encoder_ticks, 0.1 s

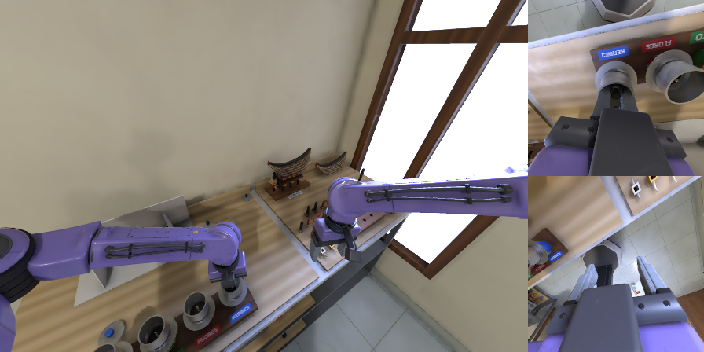R joints 165 41 18 129 -33 -70 63, 391 -242 245, 0 0 -100, 0 -100 0, 74. L joints 105 25 67 112 -60 -83 -72, 407 34 136, 0 0 -100, -1 100 0, 21. Torso joints 761. Base. Camera 137 -16 714, 80 -14 -58, -18 -98 0
3921,2513,2253,3515,1673,1249,2762,74,3239,2332,2812,3320,1370,1103,1225,21,761,0,0,2048

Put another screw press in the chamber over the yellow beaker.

3920,2514,2252,3514,1672,1249,2762,74,3248,2335,2818,3322,1382,1096,1226,29,761,0,0,2048
